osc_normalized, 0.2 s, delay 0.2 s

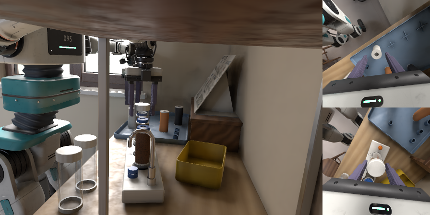R 437 25 167, 0 0 -100, 84 55 0, 69. L 292 316 143, 0 -1 -100, 30 95 -1, 70. Base. Camera 707 -806 381, -23 95 -21, 97 24 5

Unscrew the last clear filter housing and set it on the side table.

[0.000, 0.000, 0.000, 0.000, 0.000, 0.000, 0.25, 0.000, 0.000, 0.000, 0.000, 0.000, 0.000, -0.09, 0.000, 0.000, 0.000]
